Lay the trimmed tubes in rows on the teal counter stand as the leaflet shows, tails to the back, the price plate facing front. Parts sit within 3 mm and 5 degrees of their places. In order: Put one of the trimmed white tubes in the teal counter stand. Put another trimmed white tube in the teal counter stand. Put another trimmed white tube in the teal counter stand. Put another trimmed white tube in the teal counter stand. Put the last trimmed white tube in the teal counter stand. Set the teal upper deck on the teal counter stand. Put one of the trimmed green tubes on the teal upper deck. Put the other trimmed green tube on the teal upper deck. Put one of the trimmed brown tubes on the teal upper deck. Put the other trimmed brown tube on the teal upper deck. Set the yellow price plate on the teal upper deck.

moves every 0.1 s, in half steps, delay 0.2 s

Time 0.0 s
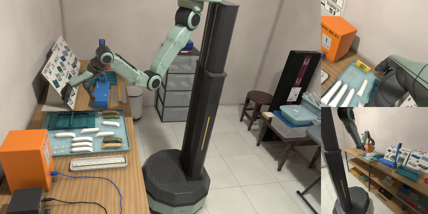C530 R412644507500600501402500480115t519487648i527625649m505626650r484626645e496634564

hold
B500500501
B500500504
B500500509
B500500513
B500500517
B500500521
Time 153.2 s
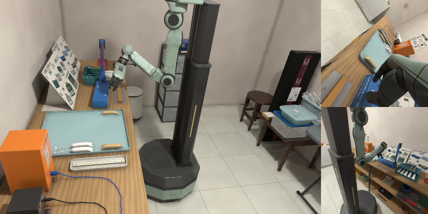C530 R436676613459591505509509401017t520531648i520582650m508552589r487548579e526661638

R499520386499494486500
R498532388497492487500
R495548406497492490500
R494554433496494493500
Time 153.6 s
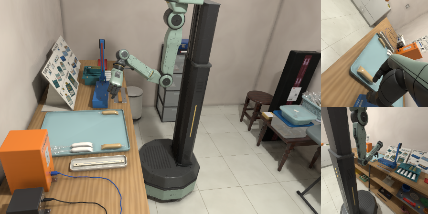C530 R437680589468595505513510401017t520531648i520582650m508552589r487548579e517661636

R496548464496496495500
R500534487
R500516497497498500500
hold
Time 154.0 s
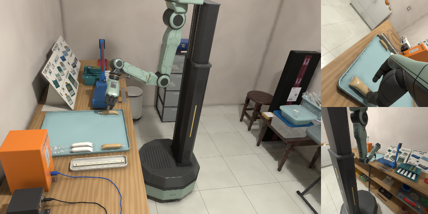C530 R437690577474596504517508402017t520531648i520582650m508552589r487548579e516660635

hold
R498514501
R498526501
R499526498
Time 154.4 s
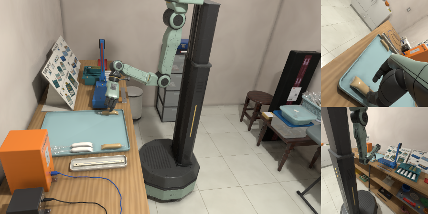C530 R437692576473596502518507402017t520531648i520582650m508552589r487548579e516660635

R500522497
R499516493
R501510489
R503506485
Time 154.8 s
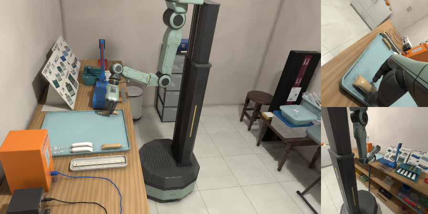C530 R436697576474596502518507402017t520531648i520582650m508552589r487548579e517660635

R503504485
R501502492
R499500498
R487500500
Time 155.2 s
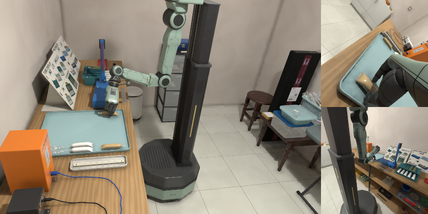C530 R437699573473596503518508402017t520531648i520582650m508552589r487548579e517660635

R474500500
R470498501500502500500
R472498500
R484498500
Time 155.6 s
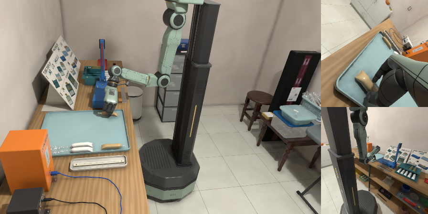C530 R433699573474596502518507402017t520531648i520582650m508552589r487548579e513660633

hold
hold
hold
R496504501500512500500
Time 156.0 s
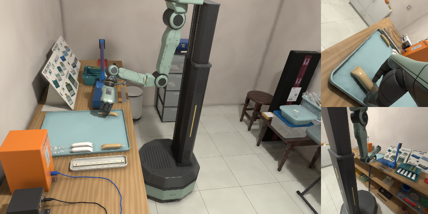C530 R430698573474596503517507402017t520531648i520582650m508552589r487548579e511660633

R494508502500522500500
R496510501498522501500
R500510500498518501500
R500508500500510500500i500500501
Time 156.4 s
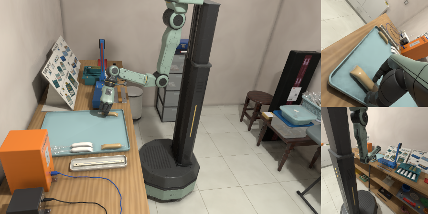C530 R429699574474596505507507400017t520531648i520582650m508552589r487548579e514660634

hold
hold
hold
R500508503i500499500
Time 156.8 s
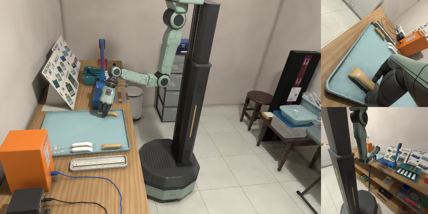C530 R429700573474596506500506400016t520531648i520580650m508552589r487548579e515660634

Rt500504500i500496500
hold
Ri501495500
Rt500503500i501495500
R500508503t500503500i501494500
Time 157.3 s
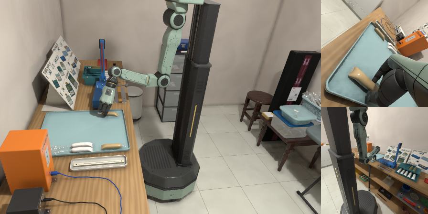C530 R429699573474596505500506400012t520534648i520578650m508552589r487548579e515660634

Rt500501500i501496499
Rt501509498i502488497m500500497r500500498
R498508504t501516495i503482494m500499496r500500496
Rt501519494i503480493m500500496
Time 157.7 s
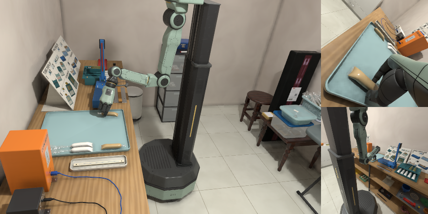C530 R429699573474596505500506400010t520535649i521577651m508552589r487548579e515660634

Rt501519494i503479493m500500496r500500496
Rm500500496r500500497
R500504500t502519494m500500496r500500497
R500498500m500500496r500501497
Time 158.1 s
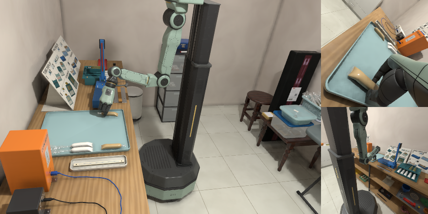C530 R429700573474596506500506400008t519537648i521575650m508552584r487548574e515660634

R500490503
R498476501t502515496i503482495m500500496r500501497
R498468501t501509498i502488497r500501497
R500468500t501507498i501490497m500501497
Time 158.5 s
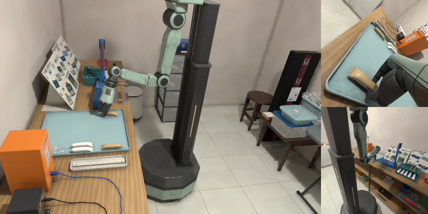C530 R429697574474596506500507400008t519537648i521575650m508552579r487549570e514660634

R502474499t501508498r500501498
R502484499i501491497m500502499r500502499
hold
hold
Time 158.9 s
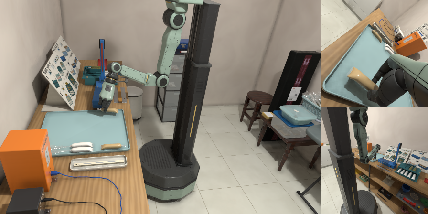C530 R429692573474596506500507400010t519535648i521575650m508553576r487551568e513660633

hold
R503478510500502500500
R506454526
R510444559500506503500t502511497i502489497
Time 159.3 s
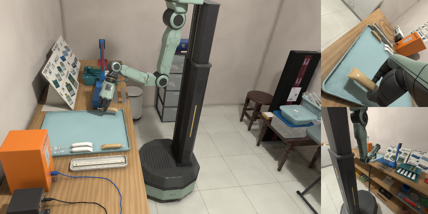C530 R429689574474596507500507400010t520536648i521575650m508554576r487552567e513660633

R514446589498508504500t502513497i502487497
R514454608497508505500t502515496i502485496
R509466615498510507500t502518495i503482494
R505480613499510506500t502519494i504480493
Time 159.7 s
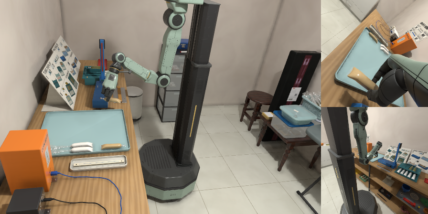C530 R432678592471595506495504400009t520536648i521575650m508554576r487552567e518661637

R504488608499508506500
R505492607499508506500i503480493
R507498606501508504500
R507502603501508504500
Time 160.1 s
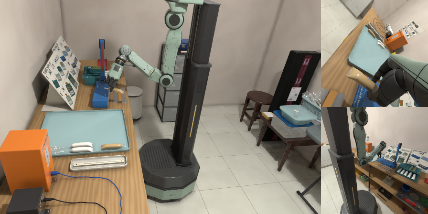C530 R433674616466594505488501401009t520537648i522575650m508554576r487552567e524661639

R506502604499508506500
R504502606499508506500
R501502608501508507500
R496500612501508507500
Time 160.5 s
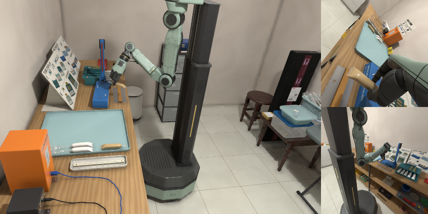C530 R434674640462592505483498402009t520537648i522575650m508554576r487552567e525661639

R492500616501508507500
R490504620502510509500
R478504622500508510500
R457502618500504510500
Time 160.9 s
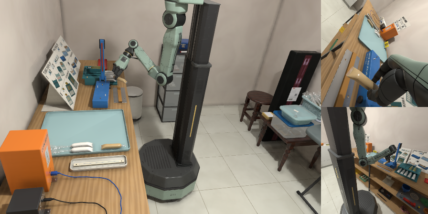C530 R433674665456589506477495403009t520537648i522575650m508554576r487552567e518660644

R437502609502498506500
R423504595501490502500
R409504575502486499500
R398504556506486495500
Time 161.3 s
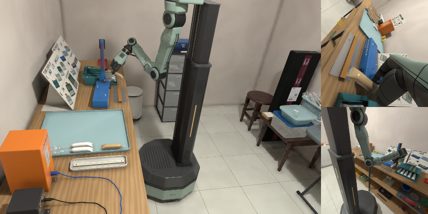C530 R417675691451587503481493402009t520537648i522575650m508554576r487552567e504656661

R396500534511484491500
R402496516511480488500
R409494505511478485500
R421498498511476485500
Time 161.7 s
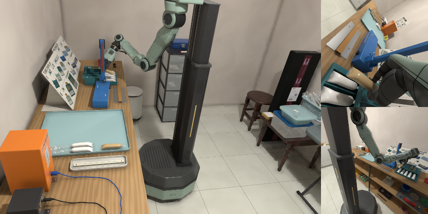C530 R398675697457590502493498400009t520537648i522575650m508554576r487552567e483645674

R432502494511474485500
R448508491510478487500
R468518490508486491500
R486522493505492496500
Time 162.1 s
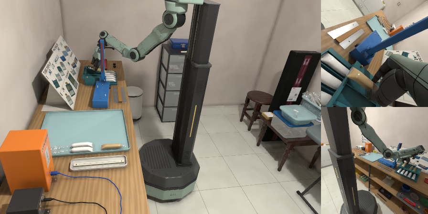C530 R384676696467594501512505401009t520537648i522575650m508554576r487552567e464630679

R496510495t503519494
Rt503517495i502483494
Rt503511498i501489497
Rt502508498i501491497
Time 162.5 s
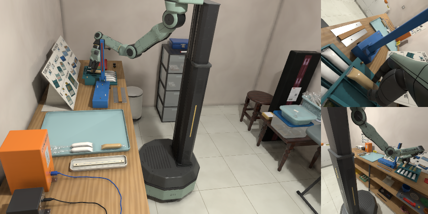C530 R382679695469595502516507402009t520537648i521575650m508554576r487552567e461628678

R500504500498502501500
R497512500497506505500
R496514498498508507500t500508498i501491498
hold
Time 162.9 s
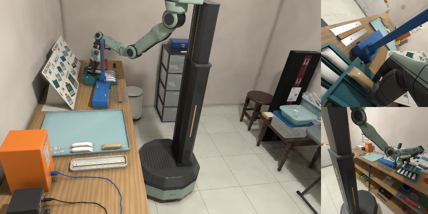C530 R381681695467594501514506401010t521536648i521575650m508554576r487552567e463629678

hold
hold
hold
R500500500500496500500
R498498501500492500500
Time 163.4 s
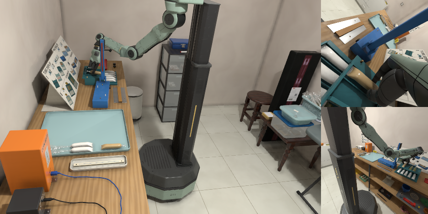C530 R381681695466594502512506401010t521536648i521575650m508554576r487552567e464630678

hold
R500498500
hold
hold
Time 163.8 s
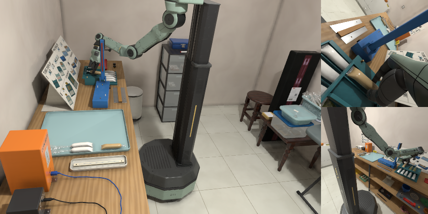C530 R381681695466594501515506401010t521536648i521575650m508554576r487552567e462629678

R503500500
R504500502500498500500
hold
hold
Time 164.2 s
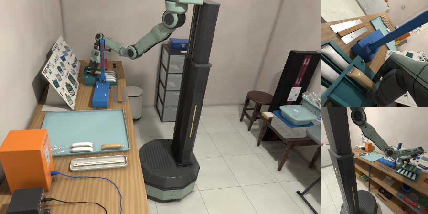C530 R381681695466594501515506401010t521536648i521575650m508554576r487552567e463629678

hold
Rt500504499i500495499
Rt501500500i500499500
Rt500499500i500501500
Rt500499500
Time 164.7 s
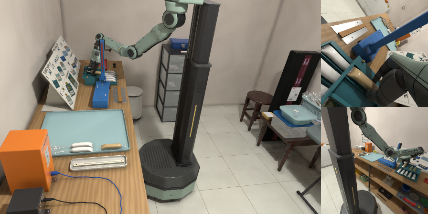C530 R382681695466594500516506401010t521536648i521576651m508554576r487552567e463629679

Rt500499500i500501500
Rt500499500i500501500
Rt500497500i500503500
Ri500504500m500500502r500499502
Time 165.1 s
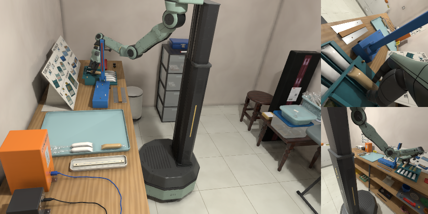C530 R382681695466594500516506401013t521534648i521577651m508554576r487552567e463629679

Rt499498500i499503499m500498505r500497507
Rt499500500m500500507r500497508
R502492499m499500506r500498508
R503474500498502501500i500499500m499501505r500499505
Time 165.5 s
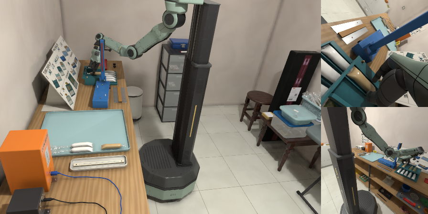C530 R382681695466594500516506401017t520532648i520581650m508553579r487550572e463629679

R519468505495508504500i500499500r500500503
R545478510492518509500m500500503r500500502
R566488511487526513500m500500503
R581496503487528513500
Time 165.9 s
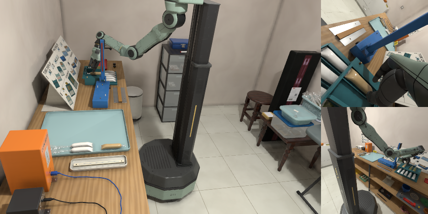C530 R384676696463593500511504401017t520532648i520581650m508554585r487548579e469634678

R584502495487528513500m500500502
R587504486488528510500
R591504475488530507500m500499502
R590506462491532505500
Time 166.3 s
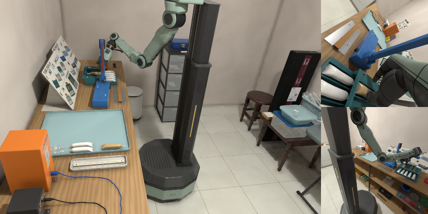C530 R401675696454589501489496401017t520532648i520581650m508553588r487548580e490649671

R585506443493534501500
R575504428493536495500
R558502413495538491500
R542500400497540487500
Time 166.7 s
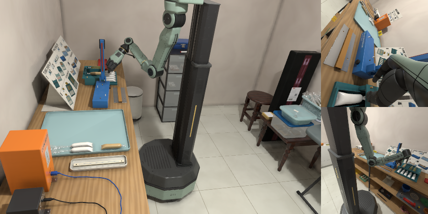C530 R422675684454588509461489408016t520532648i520581650m508552589r487548580e511659653

R531498402497540484500
R524498410499538486500
R516500416497534487500
R512502423495530488500
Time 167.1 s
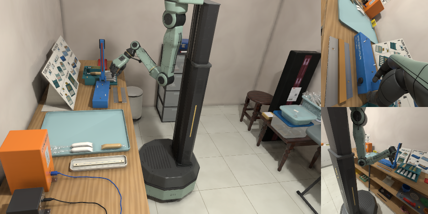C530 R431675664469593520434494425016t520532648i520581650m508552589r487548580e528661636

R508502428494528489500
R507500430494528492500
R505498431494526492500
R505498431492526491500
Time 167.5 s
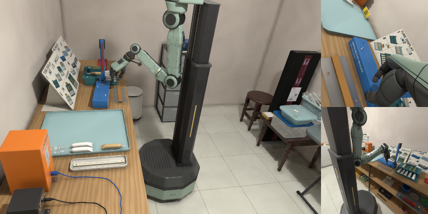C530 R433676649481595523420499441016t520532648i520581650m508552589r487548580e538660635

R505498431492526491500
R505498428491526492500
R506498425489528493500
R507500424488528492500
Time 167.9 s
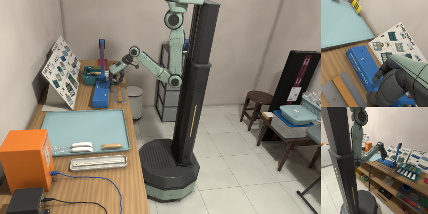C530 R435675634493597522409502459016t520532648i520581650m508552589r487548580e539660639

R510504421488528492500
R512508420486530493500
R511506416486532496500
R511506413486532496500
